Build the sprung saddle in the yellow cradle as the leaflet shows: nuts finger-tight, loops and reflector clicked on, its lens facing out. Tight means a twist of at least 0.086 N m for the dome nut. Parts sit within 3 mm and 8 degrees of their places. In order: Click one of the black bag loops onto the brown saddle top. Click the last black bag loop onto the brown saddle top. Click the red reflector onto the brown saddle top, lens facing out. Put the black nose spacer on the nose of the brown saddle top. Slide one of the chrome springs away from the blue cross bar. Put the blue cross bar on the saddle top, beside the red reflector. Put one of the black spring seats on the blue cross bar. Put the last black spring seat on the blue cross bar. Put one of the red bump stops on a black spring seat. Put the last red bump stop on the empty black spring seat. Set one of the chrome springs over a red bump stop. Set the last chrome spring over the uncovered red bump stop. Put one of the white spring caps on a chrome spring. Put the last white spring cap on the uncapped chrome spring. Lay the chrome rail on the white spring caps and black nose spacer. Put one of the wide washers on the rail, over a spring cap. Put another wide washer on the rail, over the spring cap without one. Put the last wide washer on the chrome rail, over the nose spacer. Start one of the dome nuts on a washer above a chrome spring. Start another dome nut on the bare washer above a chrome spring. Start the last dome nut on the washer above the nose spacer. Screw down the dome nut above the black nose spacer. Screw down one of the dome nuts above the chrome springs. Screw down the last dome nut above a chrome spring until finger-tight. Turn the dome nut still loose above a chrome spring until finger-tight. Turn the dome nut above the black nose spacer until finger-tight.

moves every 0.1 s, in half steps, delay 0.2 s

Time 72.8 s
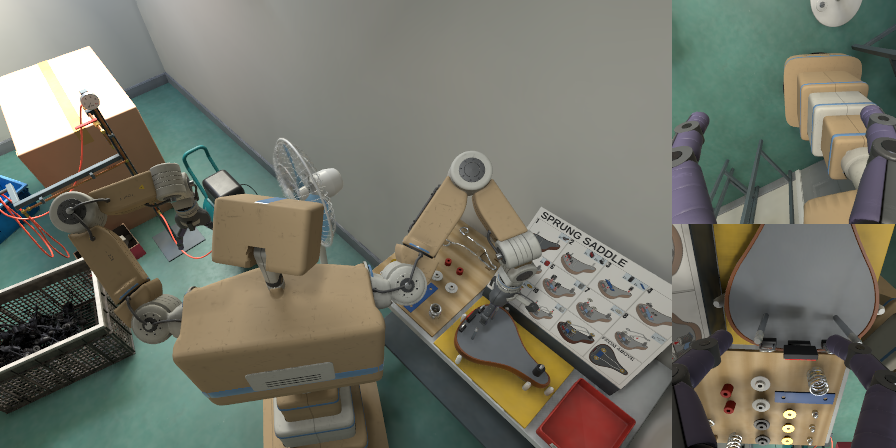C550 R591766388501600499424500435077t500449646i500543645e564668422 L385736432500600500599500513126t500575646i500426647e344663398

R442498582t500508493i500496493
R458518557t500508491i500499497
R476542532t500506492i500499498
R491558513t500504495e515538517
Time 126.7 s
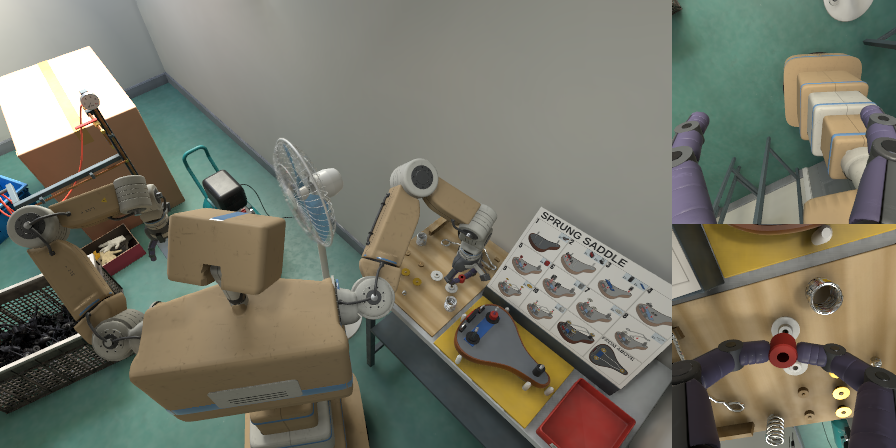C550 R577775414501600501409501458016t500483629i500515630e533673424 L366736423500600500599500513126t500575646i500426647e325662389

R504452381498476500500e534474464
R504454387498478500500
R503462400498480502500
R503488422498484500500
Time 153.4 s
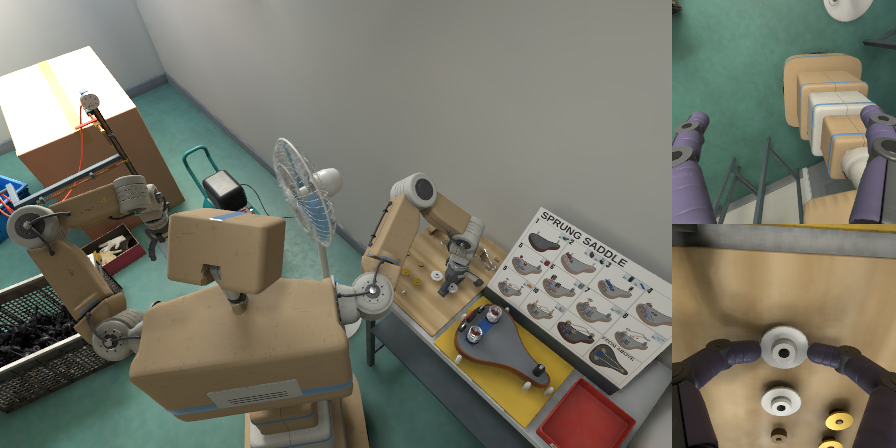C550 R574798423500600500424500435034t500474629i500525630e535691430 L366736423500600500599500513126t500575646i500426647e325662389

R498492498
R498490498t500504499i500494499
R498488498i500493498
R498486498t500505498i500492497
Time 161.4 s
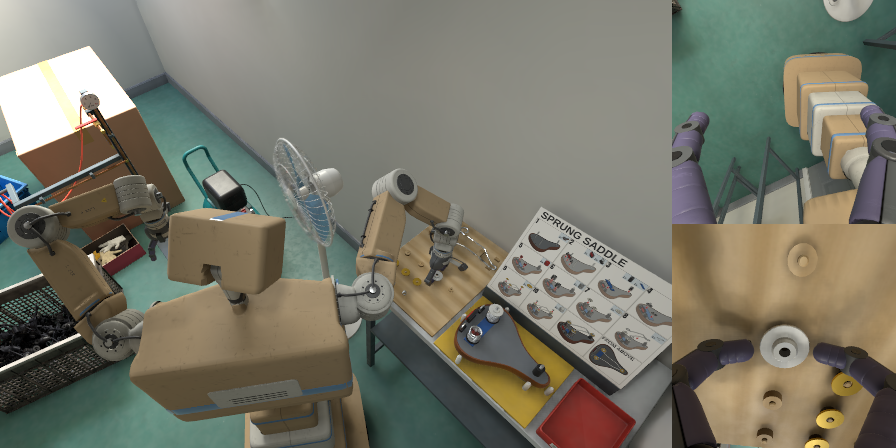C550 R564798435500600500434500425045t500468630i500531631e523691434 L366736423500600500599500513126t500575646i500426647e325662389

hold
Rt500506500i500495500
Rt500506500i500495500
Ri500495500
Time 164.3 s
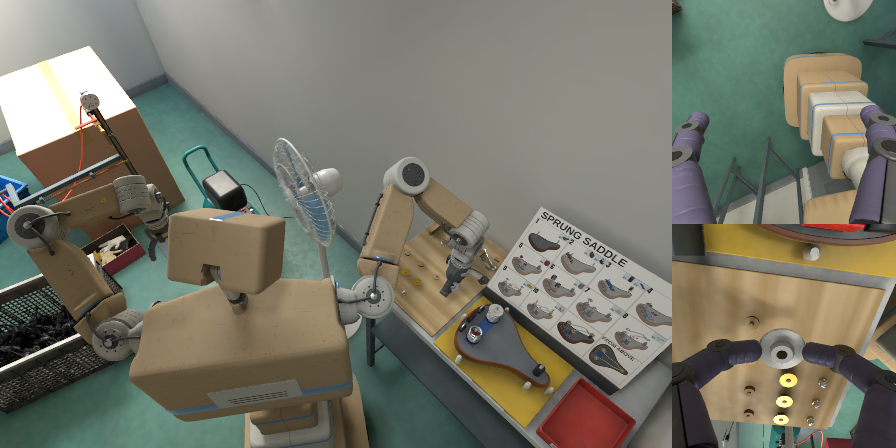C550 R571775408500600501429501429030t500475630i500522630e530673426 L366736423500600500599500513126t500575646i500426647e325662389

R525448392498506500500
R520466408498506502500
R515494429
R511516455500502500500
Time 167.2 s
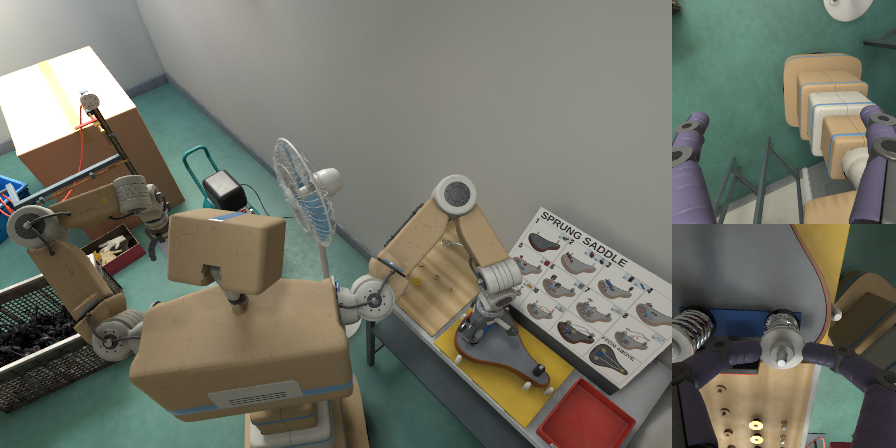C550 R579774374500600500424500435030t500475630i500522630e553673410 L366736423500600500599500513126t500575646i500426647e325662389

Rt500495500i500505500
Rt500494500i500508500
Rt500497500
hold
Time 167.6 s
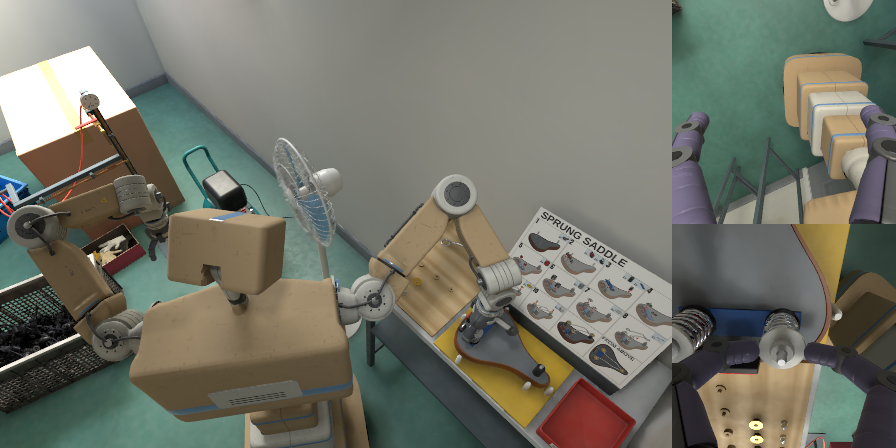C550 R579774374500600500424500435036t500472630i500525631e553673410 L366736423500600500599500513126t500575646i500426647e325662389

hold
R498486498
R498468500
R499460518t500496504i500508508
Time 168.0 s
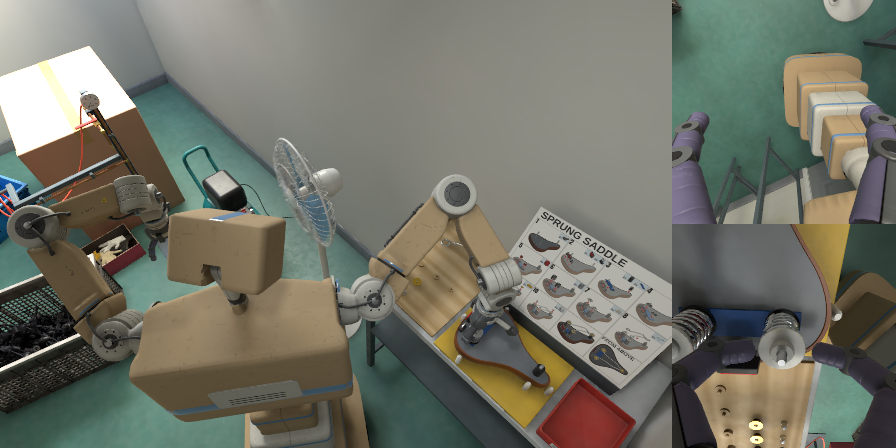C550 R579774374500600500424500435043t500470630i500530631e553673410 L366736423500600500599500513126t500575646i500426647e325662389

R501464548498502498500t500493507
R506478582496504498500
R507494608496504498500
R508506622496504496500t500498502e439504540
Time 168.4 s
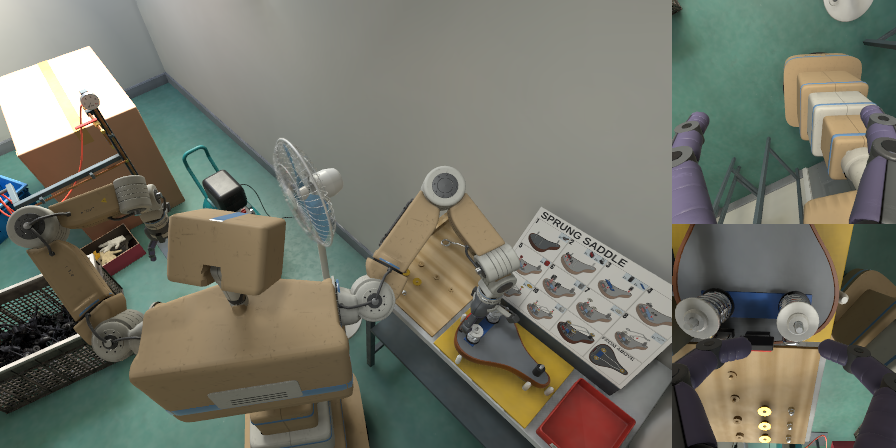C550 R580767381501600499424500435056t500464635i500537638e547670413 L366736423500600500599500513126t500575646i500426647e325662389

R509508628496506494500t500499501
R507508630496506494500
R507508630496506496500
R507510630498506496500t500499500
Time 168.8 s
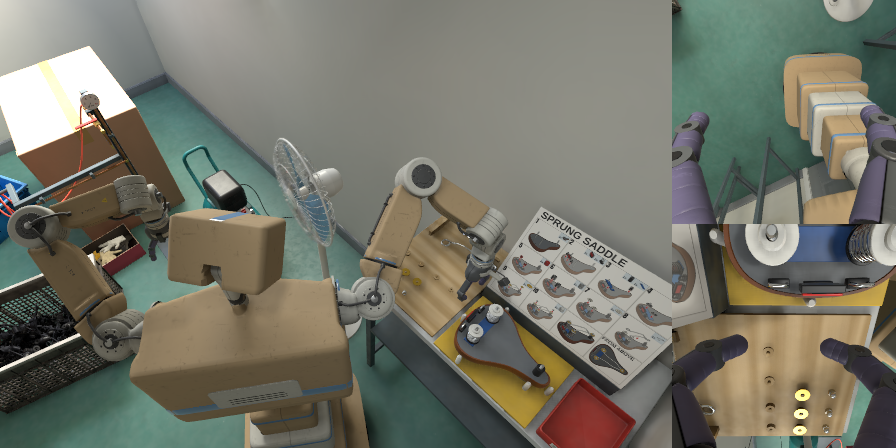C550 R582769407503600495421499438059t500462638i500538639e535670422 L366736423500600500599500513126t500575646i500426647e325663389

R509510630498506494500
R509508624498504494500
R507508608498504494500
R506518586500504496500
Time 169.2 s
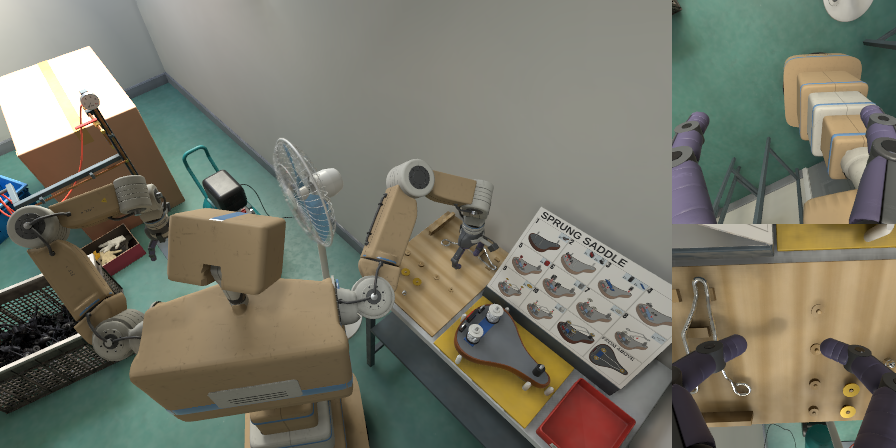C550 R584772435506599490419499441060t500461638i500538639e531675426 L366736423500600500599500513126t500575646i500426647e325663389

R504532558
R502536528
R501530508
R500518500502500498500
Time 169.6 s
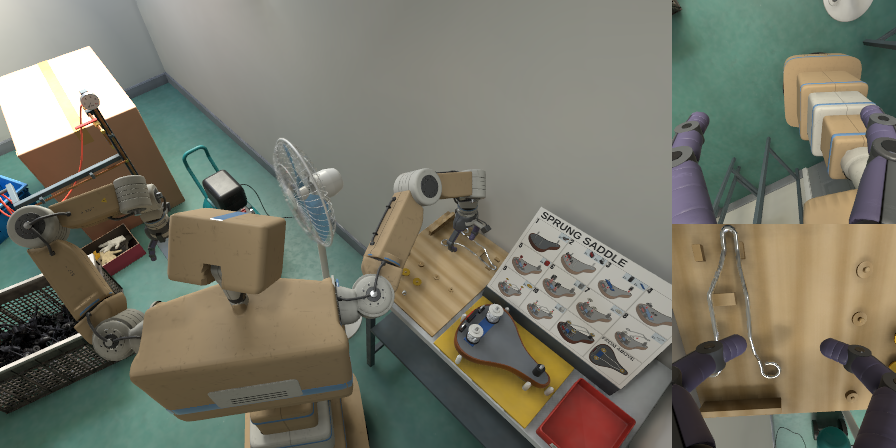C550 R585777452507599488418499443060t500461638i500538639e536683427 L366736423500600500599500513126t500575646i500426647e325663389

R500506496
hold
hold
hold
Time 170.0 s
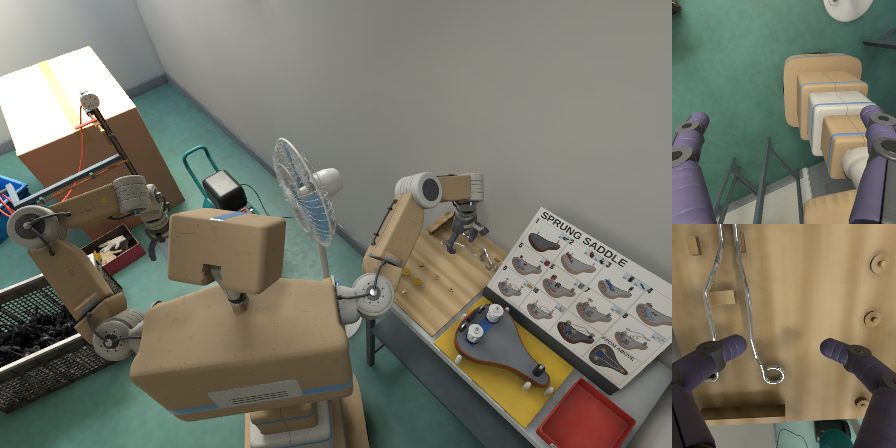C550 R585781453508599489418500443060t500461638i500538639e537687428 L366736423500600500599500513126t500575646i500426647e325663389

B502496500
B509486500
B517475500
B520470500
B518473500
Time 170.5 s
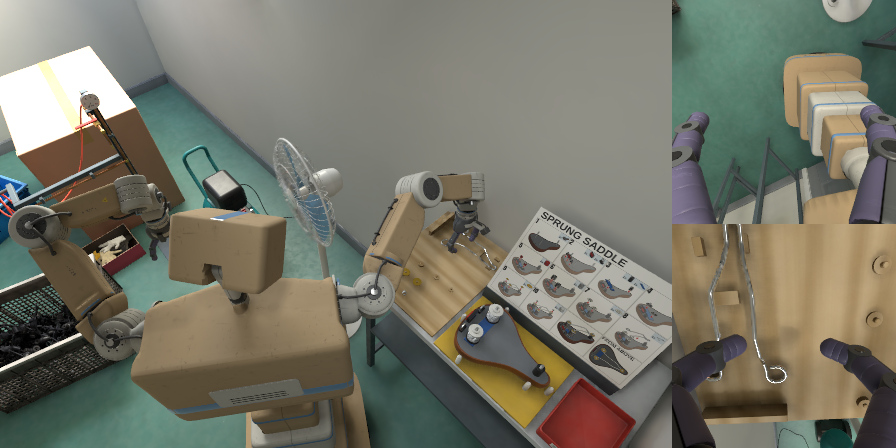C550 R587780454509599489418501443060t500461638i500538639e540687430 L368736424500600500599500513126t500575646i500426647e327663391

B511485500
hold
hold
hold
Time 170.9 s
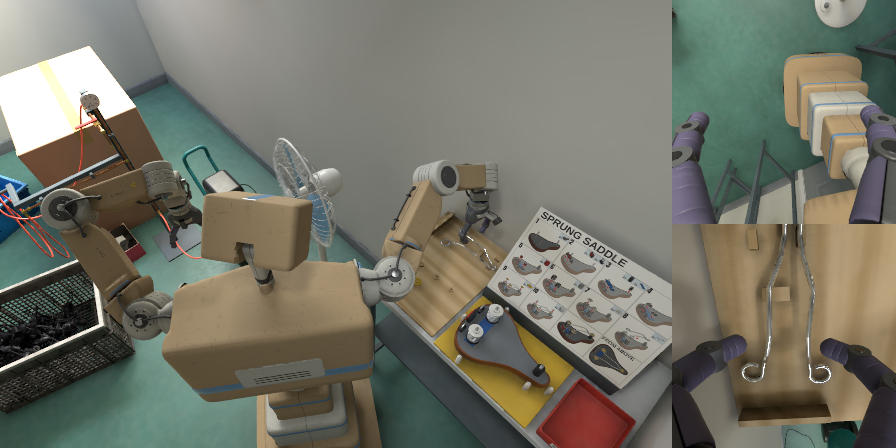C550 R598782464508599488418500443060t500461638i500538639e549687438 L379736434499600499599501513126t500575646i500426647e336663399

hold
hold
hold
hold
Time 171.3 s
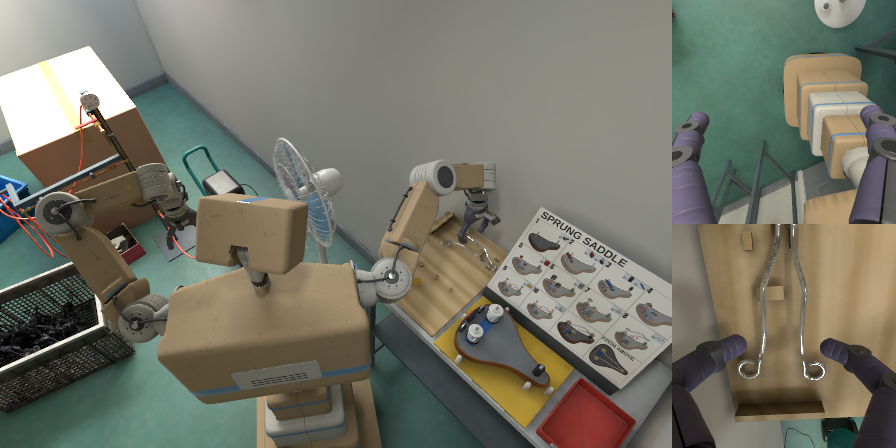C550 R597781463508599489418501443060t500461638i500538639e549687438 L377736433500600500599500513126t500575646i500426647e336662399

hold
hold
hold
R498518498
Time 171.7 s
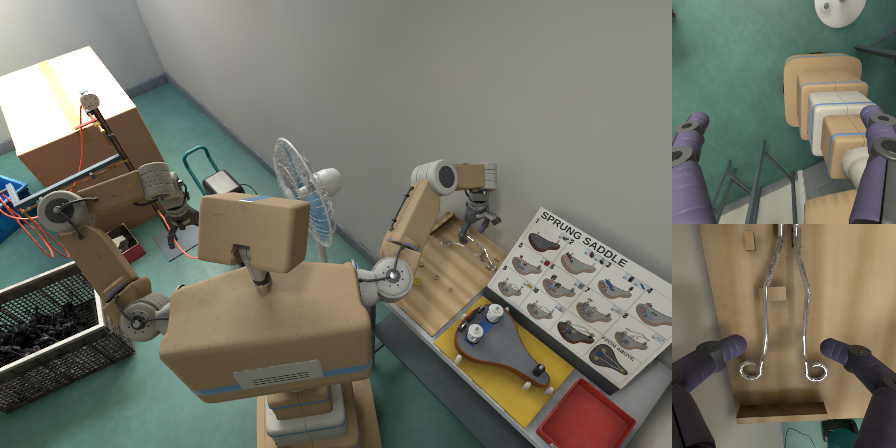C550 R597781463508599489418501443060t500461638i500538639e549687438 L377736433500600500599500513126t500575646i500426647e336663399

R496538496502500502500
R496548496
R498546496
R498538498
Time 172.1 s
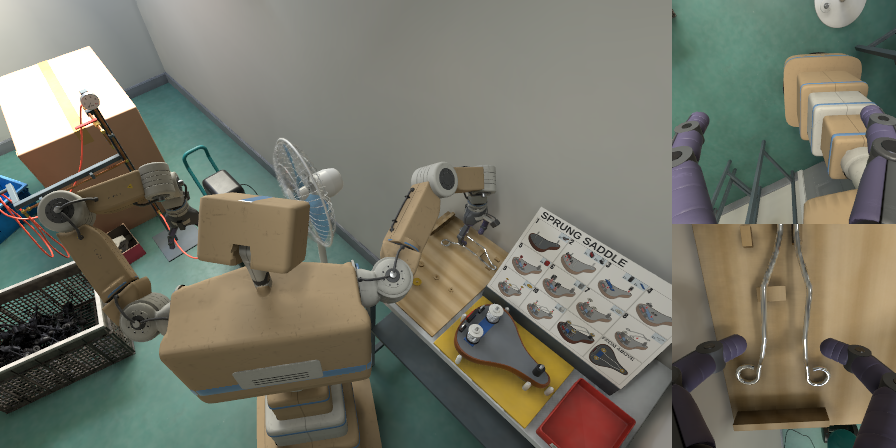C550 R597784463508599489418500443060t500461638i500538639e549690438 L378736433500600500599500513126t500575646i500426647e336662399

R498524498
R498512498
hold
hold
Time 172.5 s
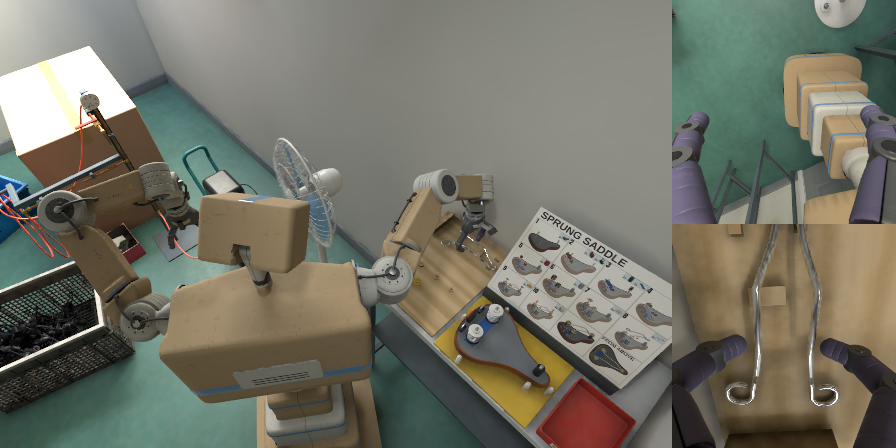C550 R597794463507599489418500443060t500461638i500538639e551696439 L378736433500600500599500513126t500575646i500426647e336663399

Rt500503498i500495493
Rt500505493
Ri500496493
Ri500496497
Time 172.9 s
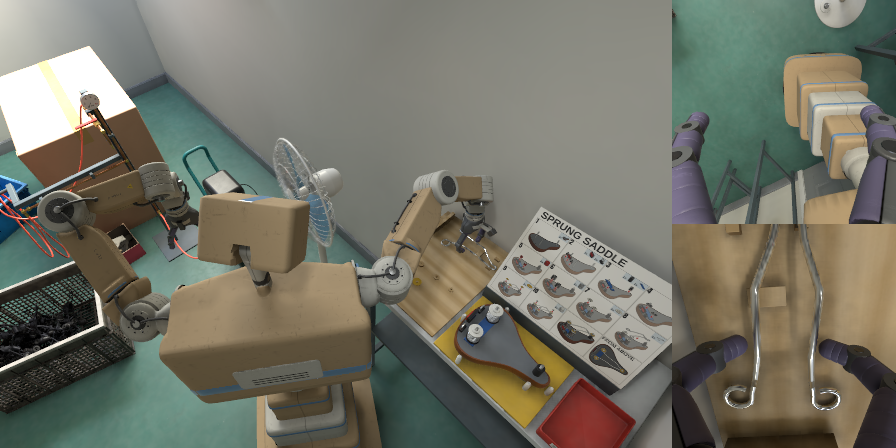C550 R597795463507599490418500443055t500463637i500534635e551697439 L378736433500600500599500513126t500575646i500426647e336663399

Rt500501499i500495499
Rt500501499
Rt500503499i500495500
Rt500502501i500496498
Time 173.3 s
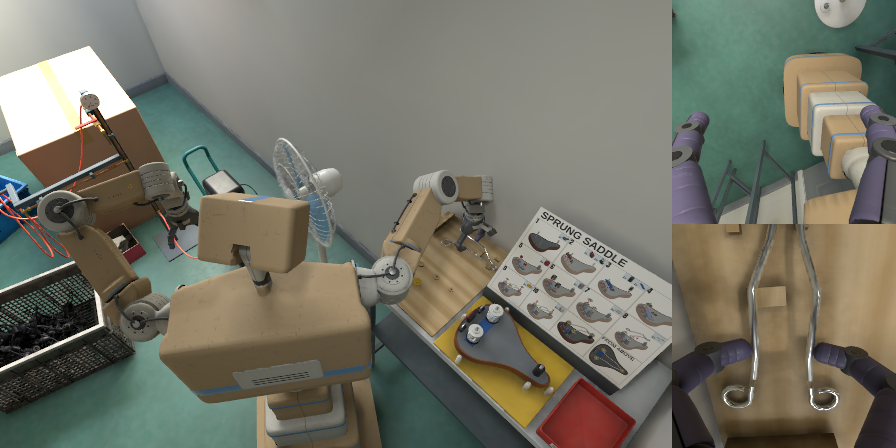C550 R597795463507599490418500443047t500466631i500530631e551697439 L378736433500600500599500513126t500575646i500426647e336663399

Rt500508500i500486494
R498496496t500515497i500478489
Rt500517495i500476488
Rt500517493i500476489
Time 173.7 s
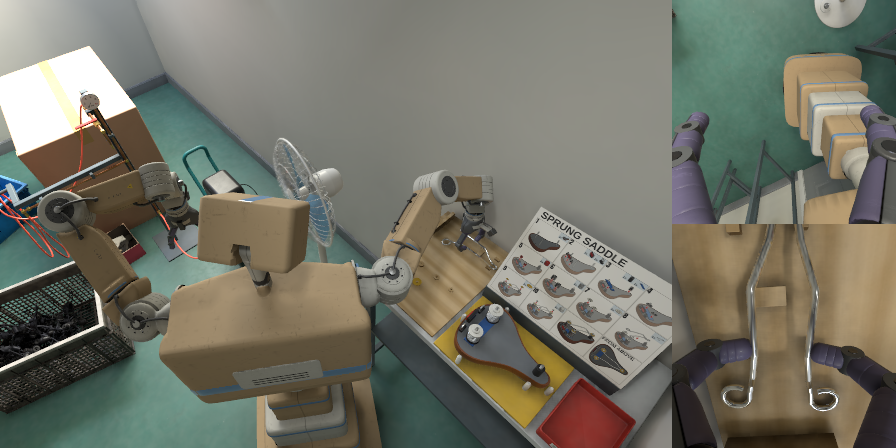C550 R597795463508599490418500443043t500468632i500527630e551697439 L378736433500600500599500513126t500575646i500426647e336662399

Rt500517492i500477490
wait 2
R498496496
R498496496
R498494496
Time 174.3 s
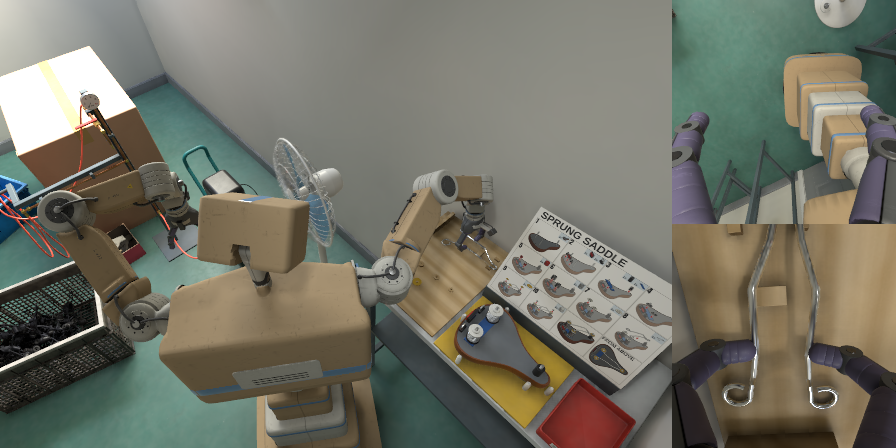C550 R597794463508599490418501443040t500470630i500527630e551697439 L378736433500600500599500513126t500575646i500426647e336662399

R498492496
R498488496
R498484498
hold
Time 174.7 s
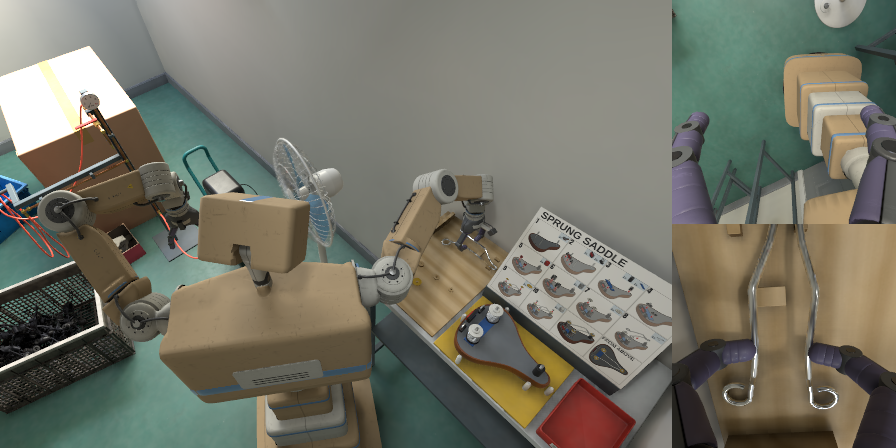C550 R597794463508599490418500443040t500470631i500526630e551696439 L378736433500600500599500513126t500575646i500426647e336663399

R498492498
hold
hold
R498474496
R498452496
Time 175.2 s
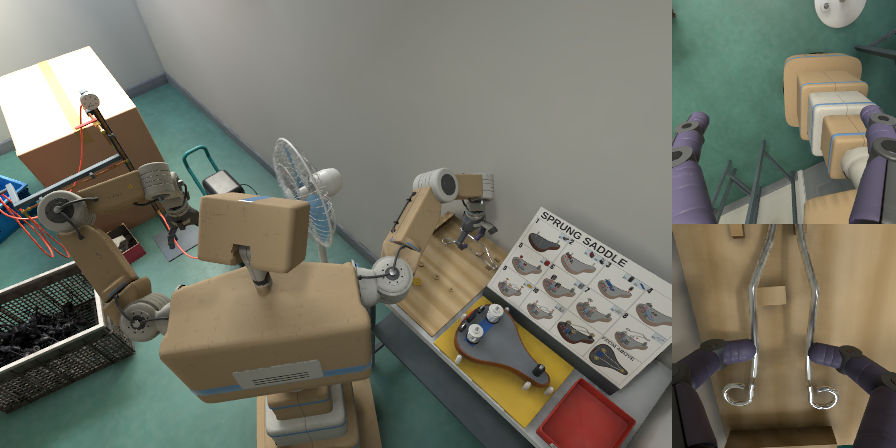C550 R597792463507599490418500443040t500470631i500526630e551695439 L378736433500600500599500513126t500575646i500426647e336663399

R496436498
R496426498
R498422496
R498422496
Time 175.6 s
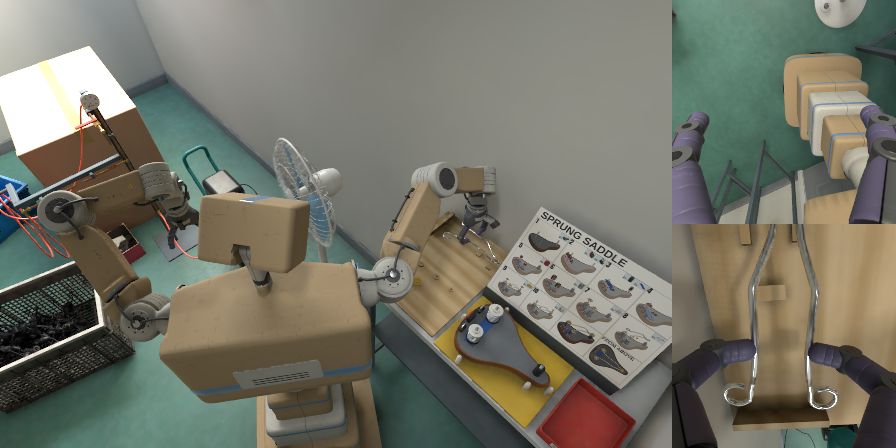C550 R596783463508599490418501443040t500470631i500526630e549689438 L378736433500600500599500513126t500575646i500426647e336663399

R498424494
R495426488500500502500
R484438467
R472454444500498502500
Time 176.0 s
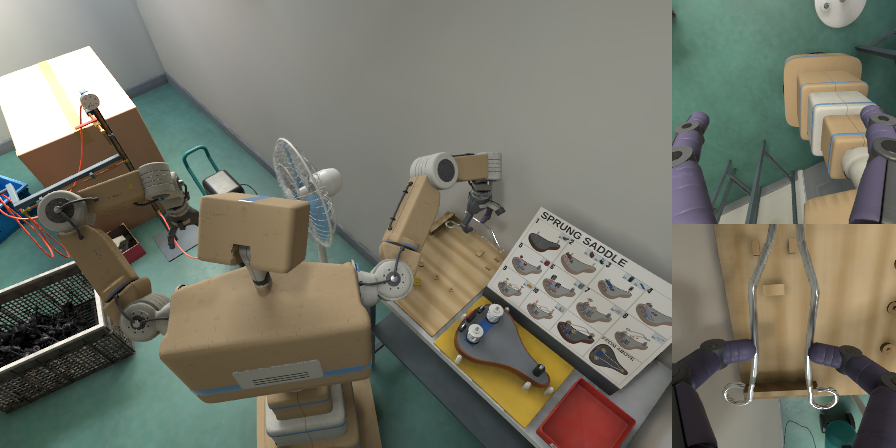C550 R596769463508599490418501443040t500470631i500526630e547679436 L378736433500600500599500513126t500575646i500426647e336662399

R463472426502498502500
R460484417502498502500
R462490412500496502500
R466492410500496502500
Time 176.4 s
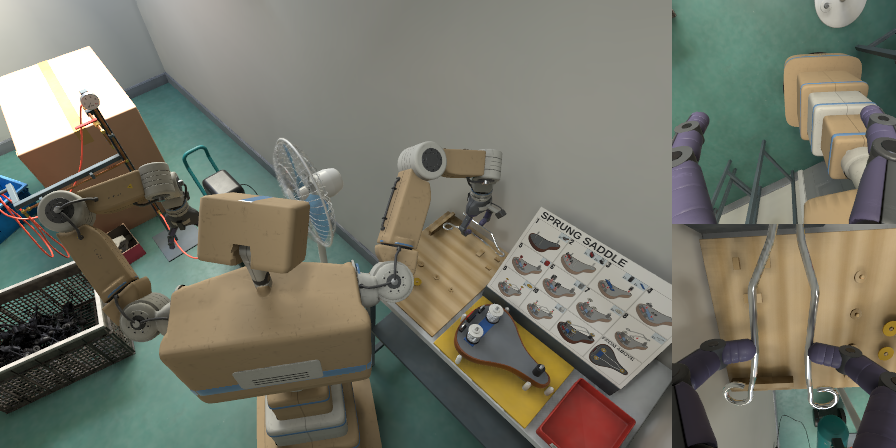C550 R591759451506599492418501442040t500470631i500526630e539669435 L378736433500600500599500513126t500575646i500426647e336663399

R474490408502498502500
R481490405502498504500e491482491
R491490402500496504500e509482485
R501492404500496502500
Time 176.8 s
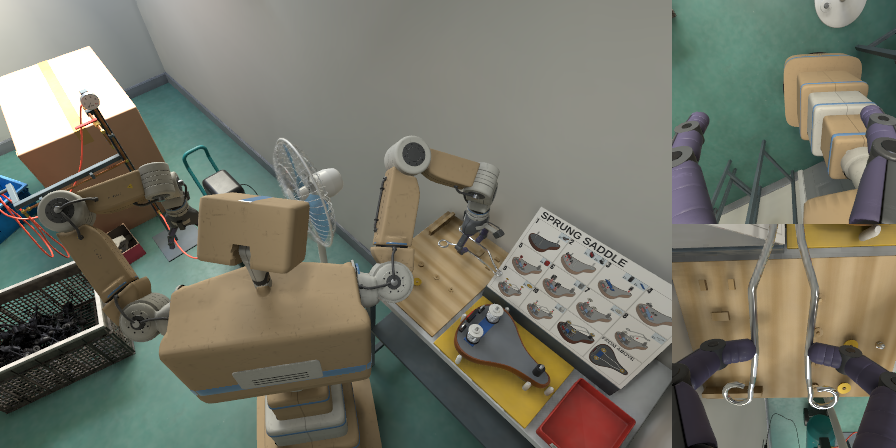C550 R585758435506600494420501441040t500470631i500526630e530665435 L378736433500600500599500513126t500575646i500426647e336662399

R512492407502498502500
R520490408502498502500
R524490408500498502500
R524490408500498502500
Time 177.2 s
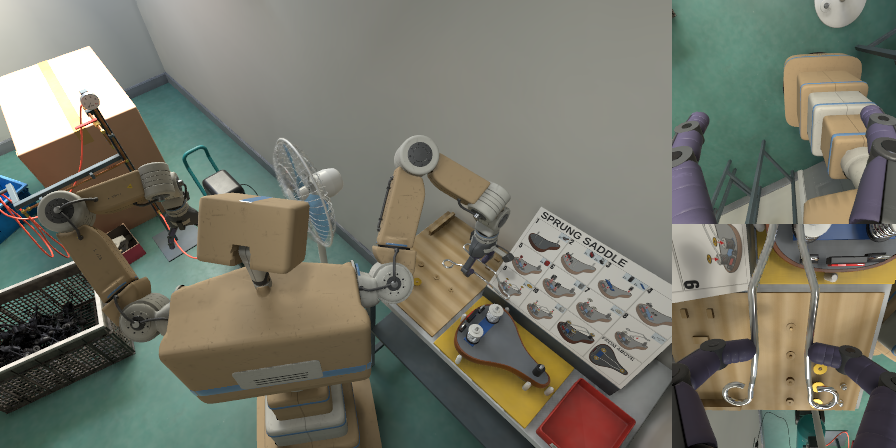C550 R585756413504600497421501439040t500470631i500526630e534661431 L378736433500600500599500513126t500575646i500426647e336663399

R526490408502498502500
R526490408502498502500
R526492408502498502500
R526492410502496502500
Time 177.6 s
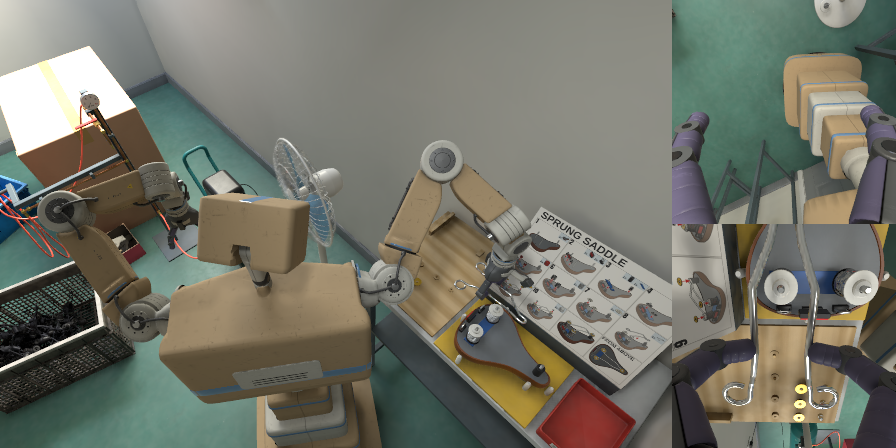C550 R591755394502600499422501437040t500470631i500526630e547660423 L378736433500600500599500513126t500575646i500426647e336663399

R524496412
R522506416500498500500e552504444
R516528441e545514459
R508544469500500500500
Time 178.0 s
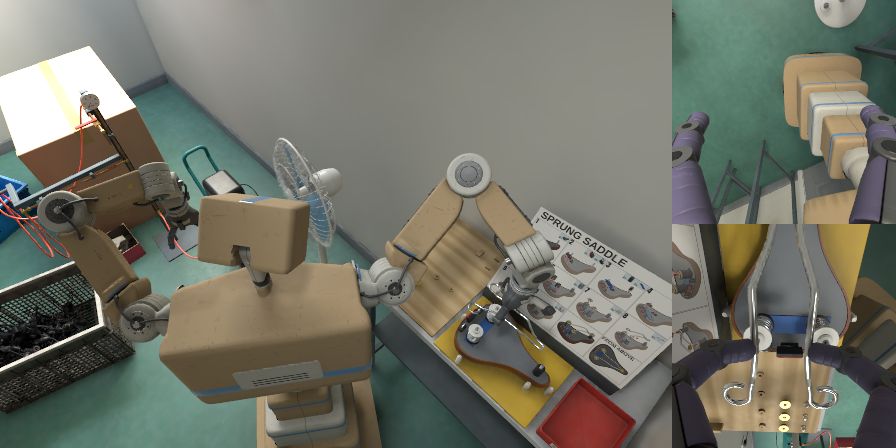C550 R596754375501600501424501436040t500470631i500526630e560660412 L378736433500600500599500513126t500575646i500426647e336663399

R501540488
R498526496
R498512498
hold
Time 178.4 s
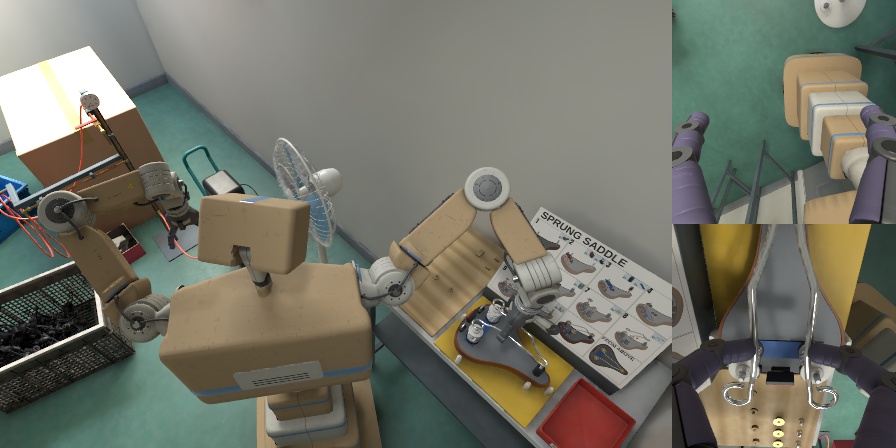C550 R598763369500600501424501435040t500470631i500526630e569664405 L378736433500600500599500513126t500575646i500426647e336663399

hold
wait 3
R498498500
hold
hold
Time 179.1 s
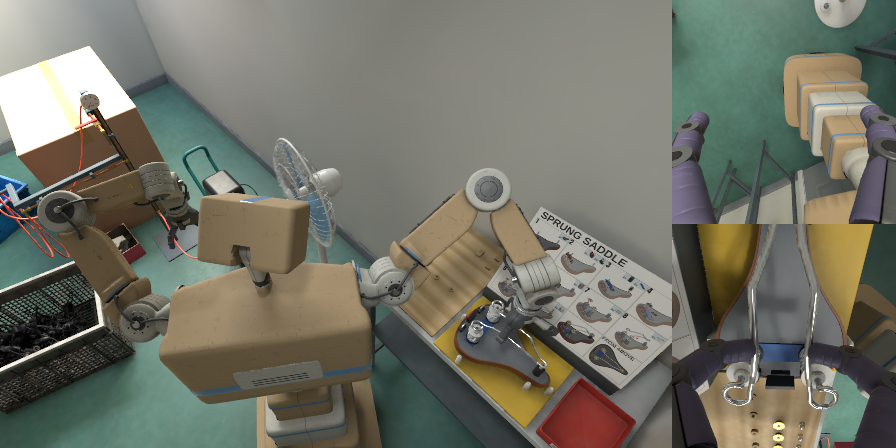C550 R598764369501600501424501435040t500470631i500526630e569665405 L378736433500600500599500513126t500575646i500426647e336662399

hold
R500496496502498498500
R502496496
R502496496504500498500
R500498496504500496500
